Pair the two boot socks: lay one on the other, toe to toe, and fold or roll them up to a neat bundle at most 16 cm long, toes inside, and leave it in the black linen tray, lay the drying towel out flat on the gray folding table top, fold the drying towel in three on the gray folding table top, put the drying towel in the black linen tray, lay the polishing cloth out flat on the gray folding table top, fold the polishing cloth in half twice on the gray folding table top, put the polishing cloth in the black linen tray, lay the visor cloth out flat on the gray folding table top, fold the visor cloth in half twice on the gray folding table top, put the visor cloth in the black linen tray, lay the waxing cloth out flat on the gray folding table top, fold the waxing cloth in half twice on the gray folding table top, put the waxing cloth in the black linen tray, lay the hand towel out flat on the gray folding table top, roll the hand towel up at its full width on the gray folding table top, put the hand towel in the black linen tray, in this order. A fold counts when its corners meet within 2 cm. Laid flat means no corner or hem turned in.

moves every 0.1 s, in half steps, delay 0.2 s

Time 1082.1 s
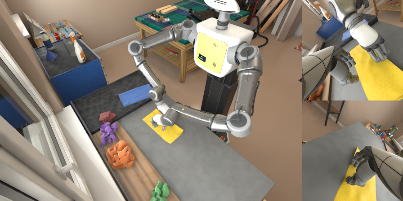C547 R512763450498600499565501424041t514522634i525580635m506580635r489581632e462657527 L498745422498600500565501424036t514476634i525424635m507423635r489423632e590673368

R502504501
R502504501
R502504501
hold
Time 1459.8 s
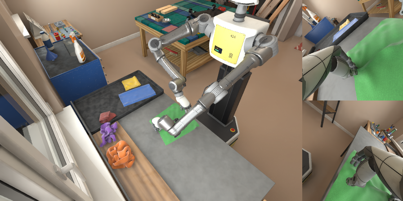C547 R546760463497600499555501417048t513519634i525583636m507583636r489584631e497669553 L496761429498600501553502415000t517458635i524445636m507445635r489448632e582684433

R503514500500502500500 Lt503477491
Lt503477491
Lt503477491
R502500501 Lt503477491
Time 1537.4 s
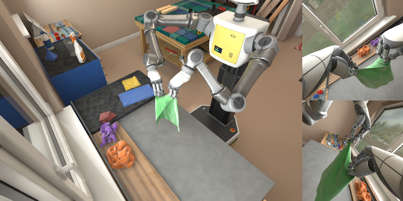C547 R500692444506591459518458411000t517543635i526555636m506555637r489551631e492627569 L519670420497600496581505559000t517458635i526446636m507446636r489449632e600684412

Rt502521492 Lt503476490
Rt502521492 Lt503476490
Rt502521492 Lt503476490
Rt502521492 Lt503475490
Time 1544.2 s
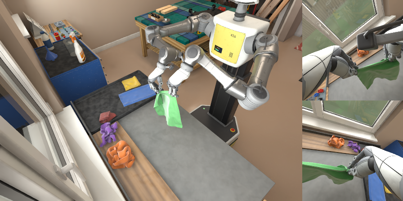C547 R499688447521597489404518480000t517544635i526556636m506555637r489551631e494642548 L518666420500600499580501559000t517458635i527446636m507446636r489449632e609655393

Rt502521492 Lt503475490
Rt502521492 Lt503475490
Rt502521492 Lt503475490
Rt502521492 Lt503475490
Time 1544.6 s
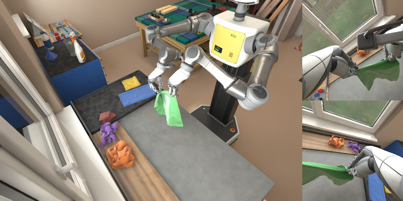C547 R499688447521597489404518480000t517544635i526556636m506555637r489551631e494642548 L518666420500600499580501559000t517458635i527446636m507446636r489449632e609655393

Rt502521492 Lt503475490
Rt502521492 Lt503475490
Rt502521492 Lt503475490
Rt502521492 Lt503475490
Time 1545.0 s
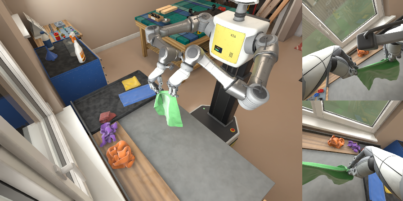C547 R499688447521597489404518480000t517544635i526556636m506555637r489551631e494642548 L518666420500600499580501559000t517458635i527446636m507446636r489449632e609655393

Rt502521492 Lt503475490
R504498498t502521492 Lt503475490
R509496491t502521492 Lt503475490
R510496490500500503500t502521492 Lt503475490
Rt502521492 Lt503475490
Rt502521492 Lt503475490
Rt502521492 Lt503475490
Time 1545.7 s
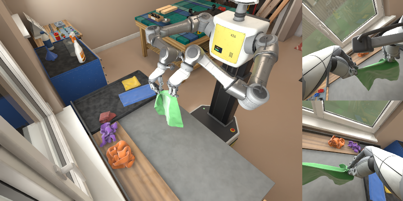C547 R500687446520597489404518481000t517544635i526556636m506555637r489551631e494642546 L519665419500600499580501559000t517458635i527446636m507446636r489449632e609654393

Rt502521492 Lt503475490
R503498502t502521492 Lt503475490
R503494502500498500500t502518493i497491497m500493496r500502500 Lt503475490
R503488502499496502500t500506496i498501499m501503497r500509501 Lt503475490
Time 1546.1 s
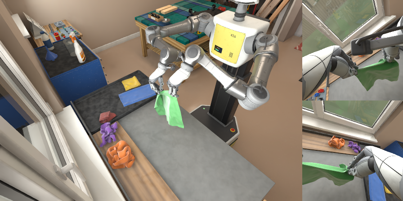C547 R500687445520597489403517481000t517544635i526556636m506555637r489551631e494642545 L519665419500600498580501559000t517458635i527446636m507446636r489449632e609654393

R500480507497494505500t498490498i500516501m501512498r500517501 Lt503475490
R495470514490490508500t497483499i500517501m500517499r500520500 Lt503475490
R492468521485486507500t497481500i500518499m500518500 Lt503476490
R489476526484486506500t498489501i499508499m500510500r500509499 Lt503476490
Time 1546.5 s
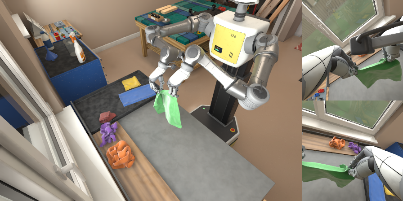C547 R500685446519598489404516478000t517543634i525560636m507559635r489560632e494641546 L519665419500600498580501559000t517458635i527446636m507446636r489449632e609654393

R488486528483488503500t500497500i500502499m500503500 Lt503476490
R486494527481488499500 Lt503476490
R485500528481488496500i500499500 Lt503476490
R484500530479488495500 Lt503476490
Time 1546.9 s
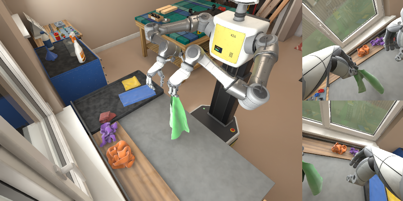C547 R497680450516597479406509467033t514526634i525576635m507575635r489575631e492642557 L519665419500600498580501559000t517458635i526446636m507446636r489449632e609654393

R484504533479488495500 Lt503475490
R483508535479488495500 Lt503475490
R482514536479488495500e508524572 Lt503475490
R482516536478488497500 Lt503475490
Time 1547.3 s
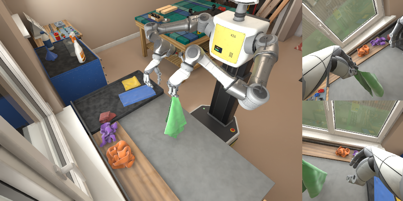C547 R494681455521592467409506458032t515526634i525575635m506575635r489576631e491647573 L519665419500600498580501559000t517458635i526446636m507446636r489449632e609654393

R485516536481490496500 Lt503475490
R487514530485492497500 Lt503475490
R493510520491494499500 Lt503475490
R499504509496498499500 Lt503475490
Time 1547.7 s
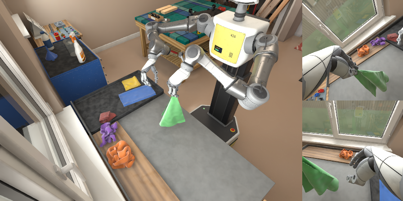C547 R490684462527586456414502450032t515526634i525575635m506575635r489576631e493652588 L519665419500600498580501559000t517458635i526446636m507446636r489449632e609654393

Lt503475490
Lt503475490
Lt503475490
Lt503475490
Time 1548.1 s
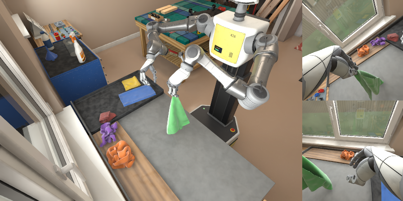C547 R488685465529584453415500448032t515526634i525575635m506575635r489576631e495653593 L519665419500600498580501559000t517458635i526446636m507446636r489449632e609654393

Lt503475490
Lt503475490
Lt503475490
R502496501 Lt503475490
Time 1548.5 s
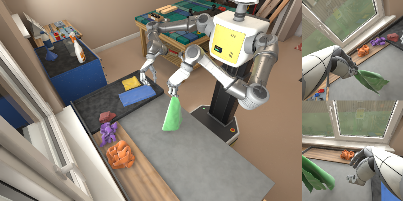C547 R488685465529584453415500448032t515526634i525575635m506575635r489576631e495653593 L519665419500600498580501559000t517458635i526446636m507446636r489449632e609654393

Lt503475490
Lt503475490
R503498500 Lt503475490
Lt503475490
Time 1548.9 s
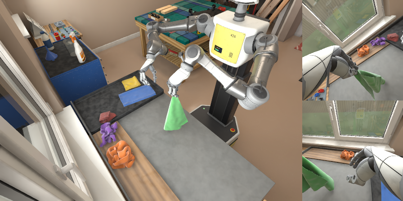C547 R488685465529584453415500448032t515526634i525575635m506575635r489576631e495653593 L519665419500600498580501559000t517458635i526446636m507446636r489449632e609654393

Lt503475490
Lt503475490
Lt503475490
Lt503475490
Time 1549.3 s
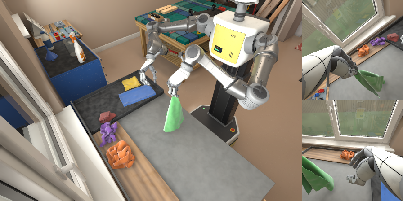C547 R488685465529584453415500448032t515526634i525575635m506575635r489576631e495653593 L519665419500600498580501559000t517458635i526446636m507446636r489449632e609654393

Lt503475490
Lt503475490
Lt503475490
Lt503475490
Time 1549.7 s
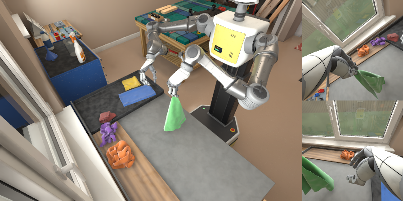C547 R488685465529584453415500448032t515526634i525575635m506575635r489576631e495653593 L519665419500600498580501559000t517458635i526446636m507446636r489449632e609654393

Lt503475490
Lt503475490
Lt503475490
Lt503475490
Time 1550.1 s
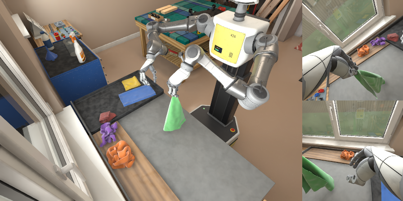C547 R488685465529584453415500448032t515526634i525575635m506575635r489576631e495653593 L519665419500600498580501559000t517458635i526446636m507446636r489449632e609654393

Lt503475490
Lt503475490
Lt503475490
Lt503475490
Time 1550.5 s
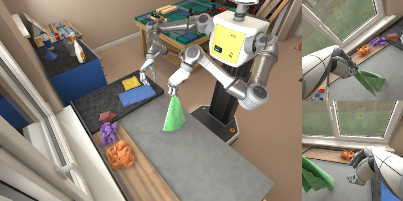C547 R488685465529584453415500448032t515526634i525575635m506575635r489576631e495653593 L519665419500600498580501559000t517458635i526446636m507446636r489449632e609654393

Lt503475490
Lt503475490
Lt503475490
Lt503475490
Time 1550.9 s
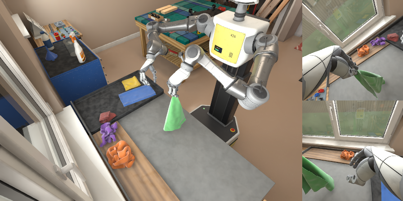C547 R488685465529584453415500448032t515526634i525575635m506575635r489576631e495653593 L519665419500600498580501559000t517458635i526446636m507446636r489449632e609654393

Lt503475490
Lt503475490
Lt503475490
Lt503475490
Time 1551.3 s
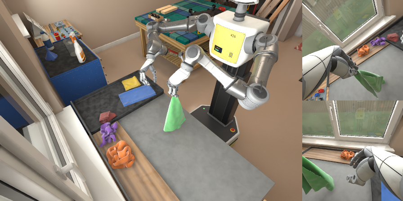C547 R488685465529584453415500448032t515526634i525575635m506575635r489576631e495653593 L519665419500600498580501559000t517458635i526446636m507446636r489449632e609654393

R503502500498498499500t500502500i500497500m500497500r500498500 Lt503475490
R499512494497492498500i500498500m500499500r500497500 Lt503475490
R495524489493486493500t501512498i499493499m500496499 Lt503475490
R494536484489480488500t500501500i500499500m500499500r500499500 Lt503475490
R495542479488476486500t500504499i500497499m500498499r500499500 Lt503475490
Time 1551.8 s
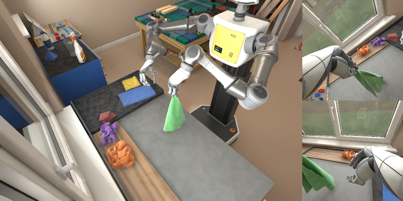C547 R488687464532582453417501445028t515528634i525572635m506573635r489573631e495654593 L519665419500600498580501559000t517458635i526446636m507446636r489449632e609654393

R494544477485476487500t499496501i501502500m500501500 Lt503475490
R497544476485476487500 Lt503475490
R501544474485474487500i500502501 Lt503475490
R502544472485476487500 Lt503475490
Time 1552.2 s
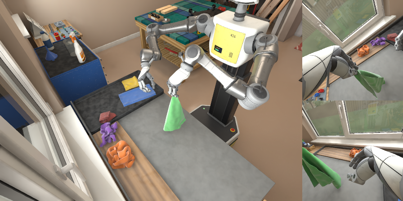C547 R487696460548574453428503431023t515531634i525570635m506571635r489572631e495657591 L518665419500600498580501559000t517458635i526446636m507446636r489449632e609654393

R502544472486476485500 Lt503475490
R508546471486476485500 Lt503475490
R512542472485474487500 Lt503475490
R517542473488476486500 Lt503475490
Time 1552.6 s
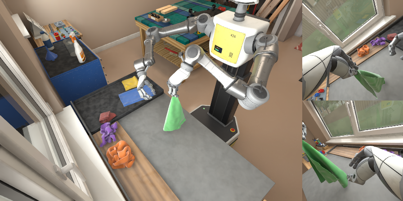C547 R488705454564563456442502418026t515530634i525572636m506572635r489572631e494661583 L519665419500600498580501559000t517458635i526446636m507446636r489449632e609654393

R519542469490478486500 Lt503475490
R523542464492478484500 Lt503475490
R526544460493478485500 Lt503475490
R530544457493480485500 Lt503475490
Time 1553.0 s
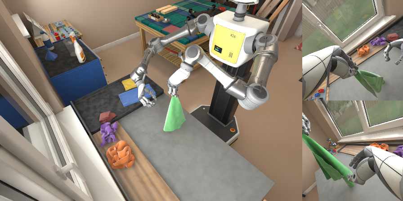C547 R491714448578551464457500410026t515530634i525572636m506572635r489572631e499676571 L519665419500600498580501559000t517458635i526446636m507446636r489449632e609654393

R532540459496480485500 Lt503475490
R534536463496482485500 Lt503475490
R536530466495484489500 Lt503475490
R540524474497488493500 Lt503475490
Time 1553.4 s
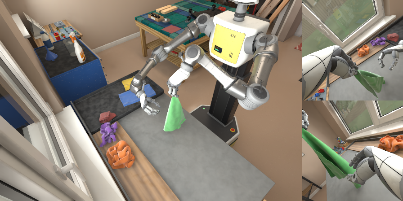C547 R498723440588540475472501404026t515530634i525572636m506572635r489572631e505685551 L519665419500600498580501559000t517458635i526446636m507446636r489449632e609654393

R539514486 Lt503475490
R529506496e502506497 Lt503475490
R515500503 Lt503475490
Lt503475490
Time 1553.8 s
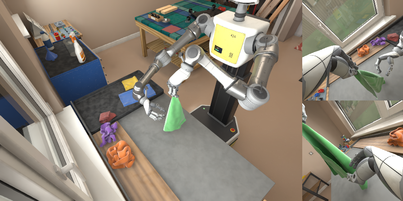C547 R505727435592535480479500402026t515530634i525572636m506572635r489572631e511687538 L519665419500600498580501559000t517458635i526446636m507446636r489449632e609654393

Lt503475490
Lt503475490
Lt503475490
Lt503475490
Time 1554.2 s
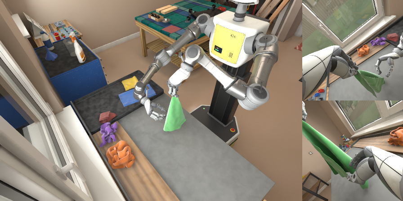C547 R506728435591535480479500402026t515530634i525572636m506572635r489572631e510687540 L519665419500600498580501559000t517458635i526446636m507446636r489449632e609655393

R503498502 Lt503475490
Lt503475490
Lt503475490
Lt503475490
Lt503475490
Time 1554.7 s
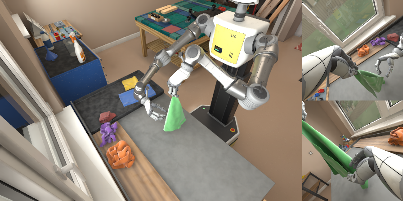C547 R506728435591535480479500402026t515530634i525572636m506572635r489572631e510687540 L519665419500600498580501559000t517458635i526446636m507446636r489449632e609655393

Lt503475490
R506498502t500503500i500497500m500497500r500497500 Lt503475490
R509498501t500504499i500497499m500499500 Lt503475490
R514500500t501514497i499492498m500497499 Lt503475490
R519502501t500501500i500499500m500498500 Lt503475490
R522504501t500505499i500497500m500498500 Lt503475490
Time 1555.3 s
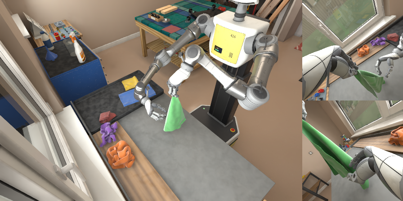C547 R507728435591535480479500402020t516533634i525569635m506570635r489570631e510688540 L519665419500600498580501559000t517458635i526446636m507446636r489449632e609655393

R522504501t499494502i501503501m500501501 Lt503475490
R520502499m500500501 Lt503475490
R514502500 Lt503475490
R510500500m500499500 Lt503476490
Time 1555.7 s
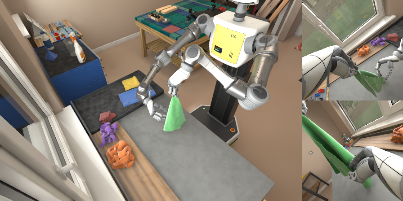C547 R511729435591535480479500402016t516536634i525567635m506569635r489569631e511690542 L519665419500600498580501559000t517458635i526446636m507446636r489449632e609655393

R506500502 Lt503476490
Lt503475490
Lt503475490
Lt503475490
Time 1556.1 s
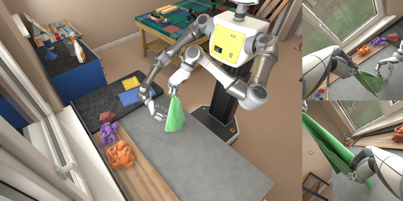C547 R513730434591535480479500402019t516533634i525568635m506569635r489569631e511691543 L519665419500600498580501559000t517458635i526446636m507446636r489449632e609655393

Lt503476490
Lt503476490
Lt503475490
Lt503475490
Lt503475490
R500496503 Lt503476490
Lt503476490
Lt503475490
Lt503475490
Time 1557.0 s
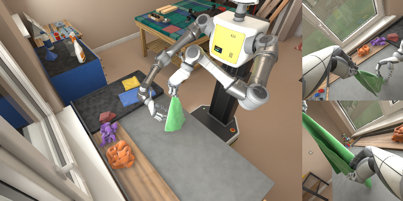C547 R512730435591535480479500402019t516533634i525568635m506568635r489569631e511691543 L519665419500600498580501559000t517458635i526446636m507446636r489449632e609655393

Lt503475490
Lt503476490
Rt501504500i500497500m500496500r500498500 Lt503476490
Rt501506500i500495500m500495500r500496500 Lt503475490
Rm500495500 Lt503475490
Rt501505500i500495500m500495500r500496500 Lt503475490
Rt501504500i500495500m500495500r500496500 Lt503475490
Rt501504500i500495500m500495500r500496500 Lt503475490
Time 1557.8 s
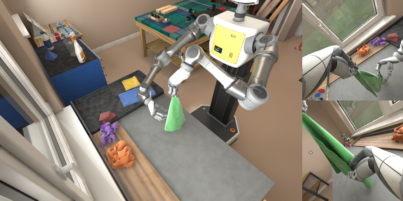C547 R512730435591535480479500402010t516538634i525564635m506564635r489566631e511691543 L519665419500600498580501559000t517458635i526446636m507446636r489449632e609655393

Rt501504500i500495500m500494500r500496500 Lt503475490
Rt501504500i500495500m500495500r500496500 Lt503475490
Rt501504500i500494500m500494500r500496500 Lt503475490
Rt501505500i499494499m500494499r500496500 Lt503475490
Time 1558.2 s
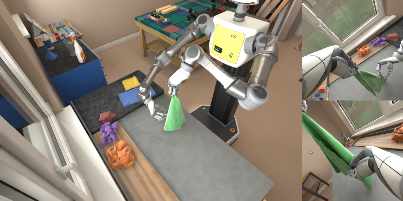C547 R512730435591535480479500402000t517543634i525559636m506558636r489561631e511691543 L519665419500600498580501559000t517458635i526446636m507446636r489449632e609655393

Rt501507500i499494499r500496500 Lt503476490
Rt501507498m500496498r500494500 Lt503476490
Rt502513496i498493497m499494497 Lt503475490
Rt502516494i498492497m499493497 Lt503476491
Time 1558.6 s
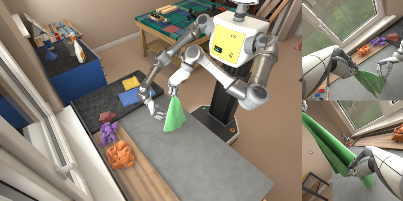C547 R512730435591535480479500402000t517543636i526555636m507555637r489556631e511691543 L519665419500600498580501559000t517458635i526446636m507446636r489449632e609655393

Rt502517494 Lt503476491
Rt502517495 Lt503476491
Rt502517495 Lt503476490
Rt502517495 Lt503476490
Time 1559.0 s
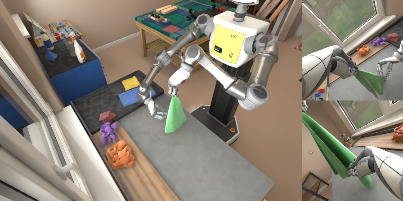C547 R512730435591535480479500402000t517542636i525552635m506553636r489552631e511691543 L519665419500600498580501559000t517458635i526446636m507446636r489449632e609655393

Rt502517494 Lt503476490
Rt502518494i498492497 Lt503476490
Rt503525491i497489496m500493496 Lt503476491
Rt503527490i496488495m500492496 Lt503476491
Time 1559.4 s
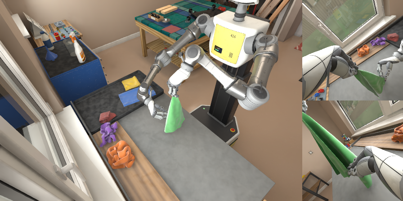C547 R512730435591535480479500402000t517542636i525552635m506553636r489552631e511691543 L519665419500600498580501559000t517458635i526446636m507446636r489449632e609655393

Rt503526490 Lt503476490
Rt503526490 Lt503476490
Rt503526490 Lt503476490
Rt503526490 Lt503476491
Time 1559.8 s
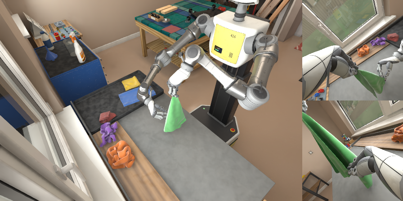C547 R512730435591535480479500402000t517544636i526552635m508553637r489552631e511691543 L519665419500600498580501559000t517457635i526446636m507446636r489449632e609655393

Rt503526490 Lt503476491
Rt503526490 Lt503476490
Rt503526490 Lt503476490
Rt503526490 Lt503476490
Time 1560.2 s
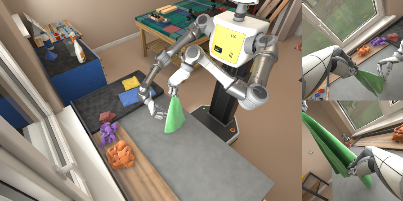C547 R512730435591535480479500402000t517544636i526552635m508553637r489552631e511691543 L519665419500600498580501559000t517457635i526446636m507446636r489449632e609655393

Rt503526490 Lt503476490
Rt503526490 Lt503476490
R499494512500504503500t503526490 L505498503t503476491e502494497
R493488524501508508500t503526490 L509500504t503476491e510490492
R486480541504512515500t503526490 L514504505499500502500t503476490e514490490
R482476551506516519500t503526490 L517508504t503476490e517492490
